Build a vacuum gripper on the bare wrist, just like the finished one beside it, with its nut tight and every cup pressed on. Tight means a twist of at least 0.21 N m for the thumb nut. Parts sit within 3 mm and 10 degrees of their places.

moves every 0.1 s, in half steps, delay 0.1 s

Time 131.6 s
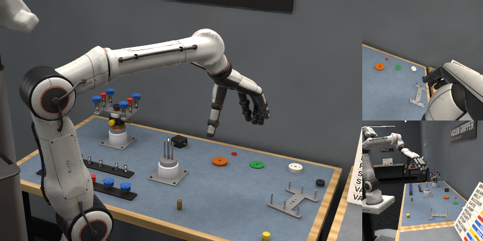C524 R535654585500600500576500565136t521485675i530648677m506649678r482650673l460647646e425601507

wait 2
Ri501500500m501500500r500485502l500497502
Ri503500500m502500500r501441491l502469509
Ri503500500m503500500r502417458l509424494
Rr503431425l510415454
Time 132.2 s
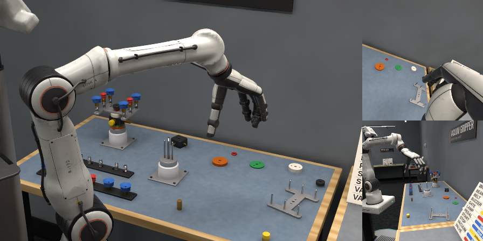C524 R535654585500600500576500565136t521485675i533648677m508649678r483587660l464607655e425601507

Rr502470436l506447436
Rl501486452
R500500500r501500492l500500482
Ri501499500r501500497l501502492
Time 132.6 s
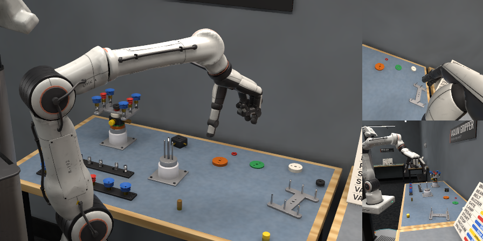C524 R535654585500600500576500565136t521484675i533648677m509649678r486557596l469554590e425601507

R500506510500502500500t500502501m500498500l501500497
R501516526500506500500t500501500i500498501m500499500l501501497
R501534551500510500500i500497501
R503550569500514500500t500508502i500492501m500496500r500500498l500501497
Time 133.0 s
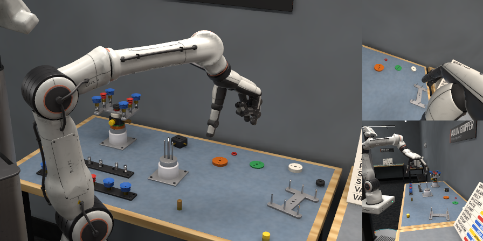C524 R535657591500600500579500561136t521485675i534646678m509648678r486557594l470555586e428601508

R503558579500518500500t500506501i500497500m500497500r499500500l500501499
R503558583502518500500t500506501i500498500m500495500
R504558585502518498500i500497500m500495500r500500501
R501556583502518498500t500502500i500495500m500495500
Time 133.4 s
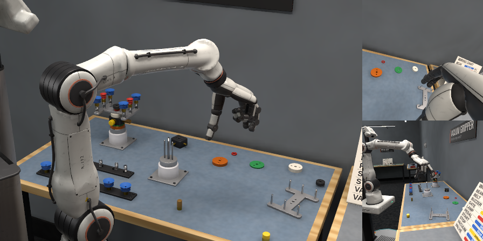C524 R536670609499600499587501550128t521492677i534640678m509642678r486557594l470556585e438600515

R499558582502518498500t500507500m500495500
R499560580502518500500i500496500m500495500
R501560579502516500500t500493498i500496500m500495500
R500562577502516498500i500496500m500495500
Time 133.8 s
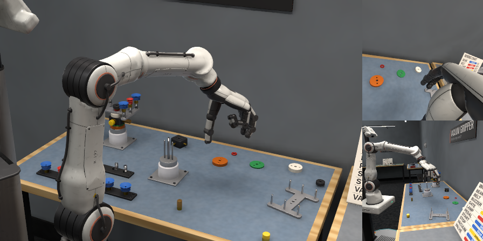C524 R536683627499600499592501538117t521497677i534634678m509636678r486557594l470556585e448601528

R500560577502518498500i500496500m500495500
R501558581502518500500t500498500i500496500m500495500
R501554581504518499500i500496500m500495500
R498556576502518498500i500496500m500495500
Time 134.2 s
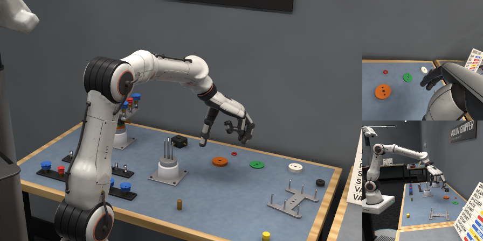C524 R537694642499600499596501527121t521488676i533630678m509630678r486557594l470556585e454605540

R496558574502516498500i500496500m500495500
R498558574502516498500i500496500m500495500
R498548567502514500500i500496500m500495500
R498538555502510500500i500496500m500495500
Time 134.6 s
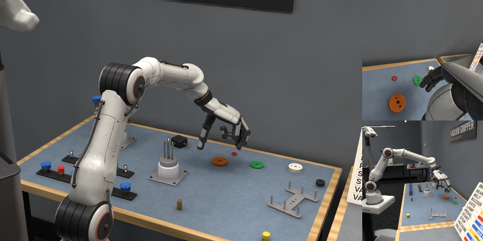C524 R536709661499600499599501512114t521488676i533624678m509623678r486557594l470556585e461617562

R500522535502506498500i500496500
Rt500505501i500499500
Rt500515503i500495500m500495499r500501497l501500497
Rt500505500i500498500m500499500r499500500l501500500
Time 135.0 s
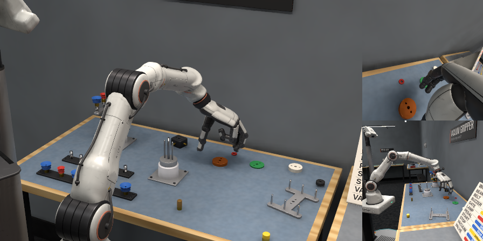C524 R536712666500600499600500509108t521491677i533621678m508620678r486557594l470556584e462621567

R500498498502500500500t500506499r500500501
Rt500504499
Rt500508499
Rt500510500
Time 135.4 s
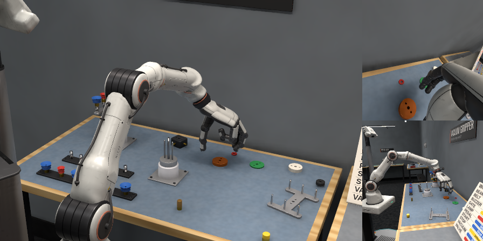C524 R536712666500600500600500509095t521503677i533619678m508619678r486557594l470556585e462621567

Rt500510500
Rt500506501i500497500m500497500r500500499l500500499
Rt501515500i500491500m500492499r500500496l500500497
Rt500501499i500501500m500501500r499500500l500499500
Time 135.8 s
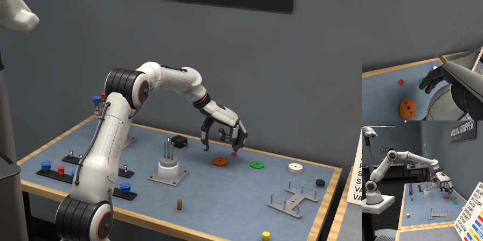C524 R536712666500600500600500509079t522514678i533615678m508615678r486557592l470556583e462621567

Ri500503500m500503500r500500501l500500501
Rt499495500i500506500m500505501
Rt500499500
hold
R500500498t500502500m500499500
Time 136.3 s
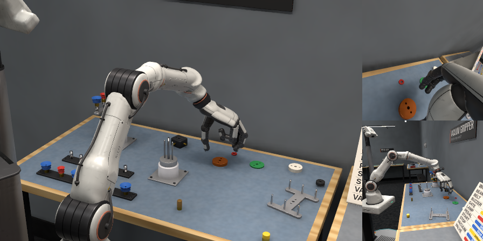C524 R536712666500600500600500509084t521514677i533619678m509619678r486557593l470556584e462621567

R500508500t500501500i500499500
R498518502t500503500i500497500m500497500
R497532505t500504500i500498500
R497538505t500512500i500495500m500494499r500501496l501500497
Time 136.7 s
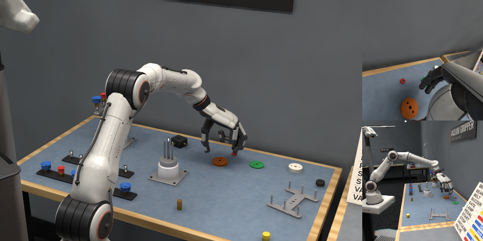C524 R536715667500600500600500510080t522516677i533617678m508617678r486557593l470556584e462621567

R499540504t500501500i500499500m500499500r500500501l501500500
R499534504502500502500t500509499i500494499m500494499r500500499l500500499
R498526500t500496500i500499500m500501500r500500502l500500502
R500520498
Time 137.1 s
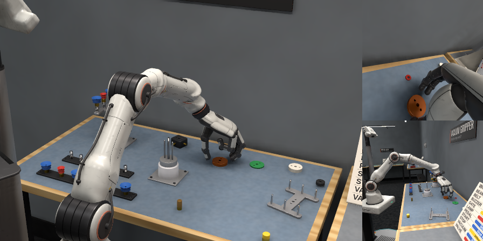C524 R536724668499600500600501510066t522524676i533612678m508612677r486557592l470556583e464624571

R502514498i500502500
R502508498
hold
hold
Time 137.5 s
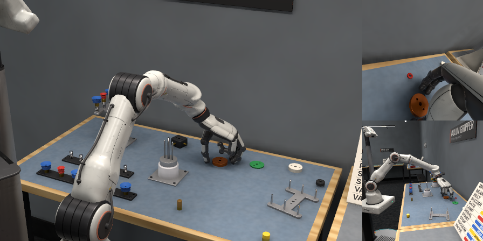C524 R536726668500600501600500510073t522519677i533614678m508614677r486557593l470556585e464625571

Rt500504500i500497500m501497500
Rt500506500i500495500m501496500
hold
Ri500495500m500496500
Rt500505499i500496500m500496500
Ri500496500m500496500
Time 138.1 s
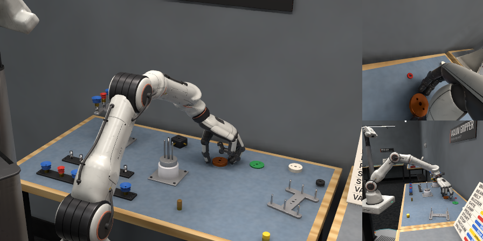C524 R536726668499600501600501510064t522523677i533608678m509609677r486557593l470556585e464625571

Rt500504500i500496500m500496500
Rt500503500i500496500m500496500
Rt500503500i500495500m500496500
Rt500504500i500496500m500496500
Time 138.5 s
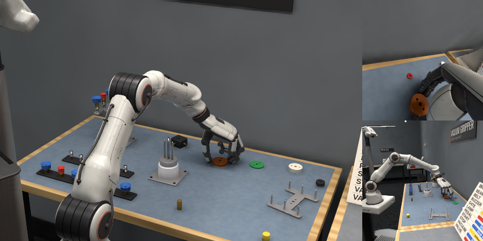C524 R536726668500600501600500510056t522527676i534605678m509604677r486557593l470556585e464625571

Rt500499500i500495500m500496500
Ri500495500m500501500
Rt500501500i500499500m499500500
R498498498t500509499i500498499m500498499r500500499l500500499
R498494498t501517498i499495499m500493499r500500496l501500496
R500488498t501520497i499492499m500491498
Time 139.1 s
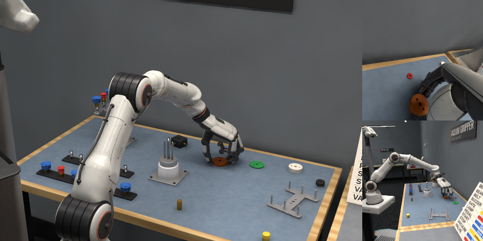C524 R536726668500600501600500509052t522529676i534602678m509602678r486557593l470556584e464625571

R502478498t501518497i499491499r499500496l501501496
R499466496500496500500t501518496i499489498m499489497r499500496l501501496
R495452497500492500500r500500496
R493434495500486500500r500501496l500501497
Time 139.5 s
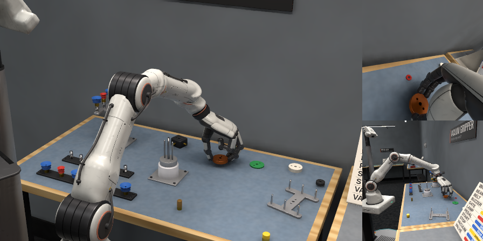C524 R536721668500600500599500511050t522530677i534601678m509601678r486557587l470557578e463623569

R490420492500482500500t501519496m500490497r500501496l500501497
R485418486500480500500
R481422485500478500500r500501496l500501497
R476438482500474502500
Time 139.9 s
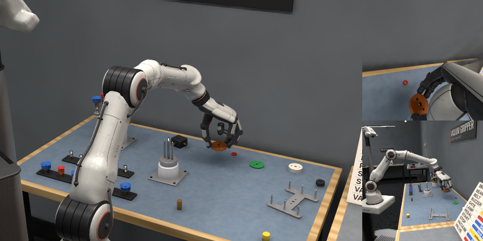C524 R533705667500600500597500525049t522530676i534600678m508601678r486558583l469558575e459615560

R472454479500470502500
R467464476500466500500r499502499l500501499
R463468474500464500500
R460472473500464502500
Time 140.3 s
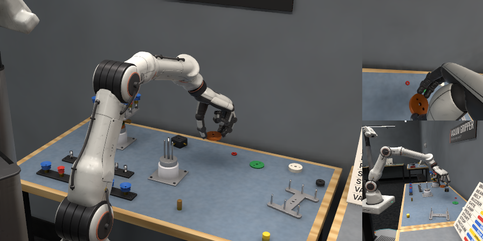C524 R526696663500600500588500548049t522530676i534600678m509601678r486560580l469559573e455609549

R458474473500464502500
R457476476500464502500
R455476476500464502500
R457478478500464502500
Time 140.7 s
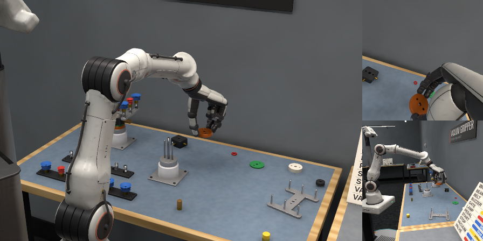C524 R517690658501600500571500570049t522530676i534600678m509601678r486560580l469560573e451604539

R457478479501464504500
R457476479501464504500
R457474478500464502500
R457474476500466502500
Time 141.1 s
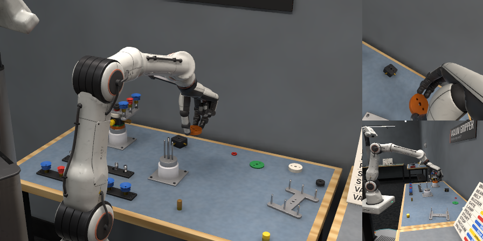C524 R508686654500600500549500587049t522530676i534600678m508601678r486560580l469560573e447602531

R454478474501466504500
R454484474501464504500
R452492472498462502500
R452502472498464502500
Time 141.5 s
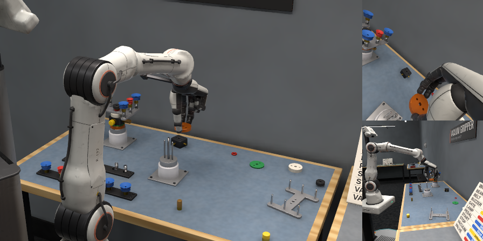C524 R498682649501600501524499597049t522530676i534600678m508601678r486560580l469560573e444601525

R454510474499466504500
R463514478499474504500
R473512485501482504500
R484506493501490504500
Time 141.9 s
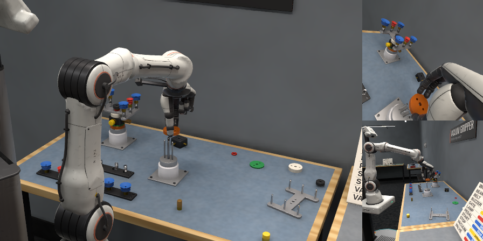C524 R490684644501600500504500600049t522530676i534600678m508601678r486560580l469560573e443600523

R495500497
hold
hold
hold
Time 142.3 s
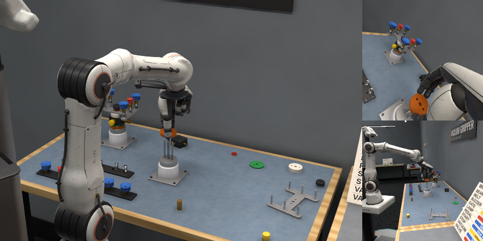C524 R488685644499600500499500600049t522530676i534600678m508601678r486560580l469560573e443600523

hold
R501498496
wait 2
R499496496
hold
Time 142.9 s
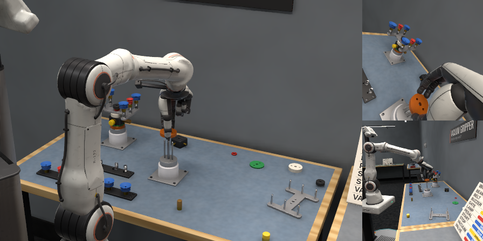C524 R488685643499600500499500600049t522530676i534600678m508601678r486560580l469560573e443600523

R500498498
R502502498498498498500
R504504497
R504506497
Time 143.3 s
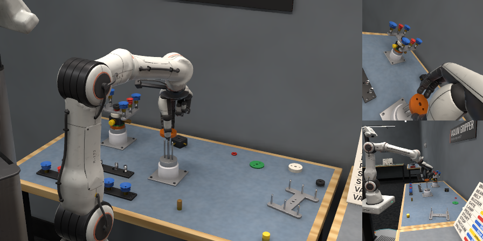C524 R488685643500600499498501600049t522530676i534600678m508601678r486560580l469560573e443600523

R502506498500498498500
R502508498
R500510500
R500510498
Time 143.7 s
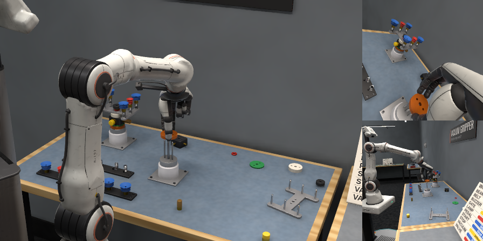C524 R488687643501600499497501600049t522530676i534600678m508601678r486560580l469560573e444600524

R500510498
R502512498
R502512498
R504510497
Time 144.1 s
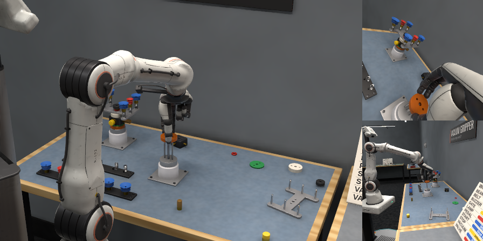C524 R488690643500600499497501600049t522530676i534600678m508601678r486560580l469560573e444600524

R504510497
R501510496t501512498i499491498m500491498r500501499
R501510494
R501510494m500492498
hold
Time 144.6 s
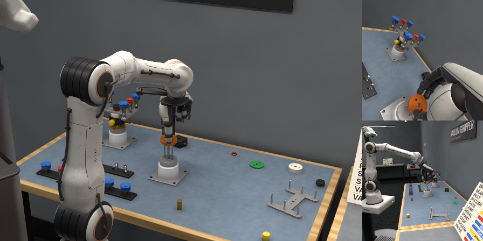C524 R488691644501600499497501600038t522539675i534598678m509598677r486561579l469560572e444601525

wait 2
R501508494500498500500
R501506494500496500500
R501504494
R503502495500498502500
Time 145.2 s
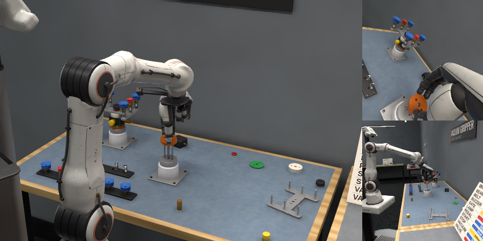C524 R488691644501600499496501600038t522539675i534598678m509598677r486561579l469560572e444601525

R503500495500496500500
R501498496500496500500
hold
hold
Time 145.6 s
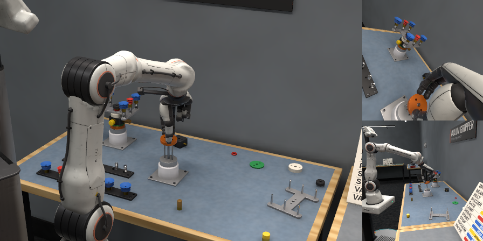C524 R489691644500600499494501600038t523539676i534598678m509598677r486561579l469560572e445601525

Rt500510498i499493499m500494498
Rt500503500i500498500m500498500
Rt500499500i500501500m500501500
Rt500498500i500501500m500501500
Rt500497500i500502500m500502500
Rt500496500i500502500m500502500
Rt500491501i499505500m500505500r500499502l500499502
Rt499484501i499512500m500511500l500500504
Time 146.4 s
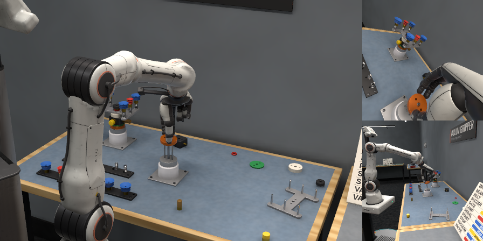C524 R489691643500600499494501600044t523536676i535602678m509601678r486561579l469560572e445601525

Rt498479500i499512500m500512500r500497508l500498505
Rt499488500r500498506l502497508
Rt499497500i500502500
Rr500500503l500500504
